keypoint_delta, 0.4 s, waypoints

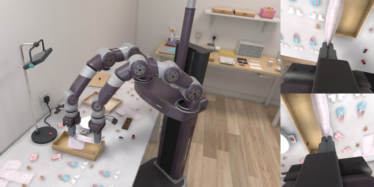R -310 842 953, -2 100 -8, -26 -8 -96, 5. L -165 841 913, -1 100 -8, 26 8 96, 6. Base. Camera 986, 4 51 86, 100 -7 0

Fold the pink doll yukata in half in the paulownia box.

R475504498491499467493495477 L475504499493501475491492467 B501500500
